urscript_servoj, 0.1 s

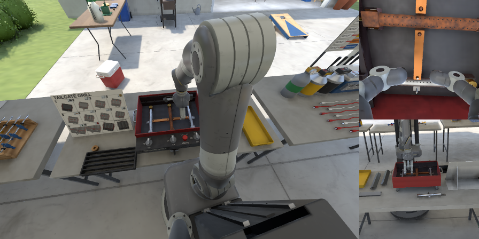R joints -12 12 -13 123 -10 54 -10, 483 0 150, 0 0 -100, 99 -13 0, 33, tips 0 -30 159, 30 120 161, 0 26 160, -30 125 156. Torso joints 656. Base. Head -15 55. Camera 10 138 774, 55 -15 -82, -26 -97 0
servoj([-0.2062, 0.2047, -0.2256, 2.1450, -0.1797, 0.9353, -0.1786])
rq_move(200)
set_thumb([0.000, -0.030, 0.159])
set_index([0.030, 0.120, 0.161])
set_middle([0.000, 0.026, 0.160])
set_ring([-0.030, 0.125, 0.156])
set_torso([0.656])
set_base([0.000, 0.000, 0.0000])
set_head([-0.2626, 0.9597])

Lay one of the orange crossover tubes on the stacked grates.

servoj([-0.2005, 0.2450, -0.2191, 2.1624, -0.1437, 0.8666, -0.1697])
set_thumb([0.000, -0.029, 0.158])
set_index([0.030, 0.126, 0.156])
set_middle([0.000, 0.027, 0.160])
set_base([0.000, 0.000, 0.0001])
set_head([-0.2654, 0.9593])
